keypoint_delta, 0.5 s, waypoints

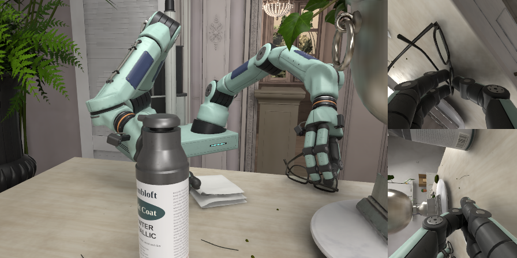R -15 210 576, 71 34 -62, -26 94 22, 0, tips 0 21 174, 15 25 191, -15 24 191. L 309 263 678, -16 77 -62, 72 52 45, 2, tips 0 11 177, 15 -13 179, -15 -13 179. Camera 294, 0 22 98, 100 0 0

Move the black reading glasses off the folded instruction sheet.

R500500500t500522480i500494499m500492499 L500501500512508508486490492t500511500i500489499m500491499
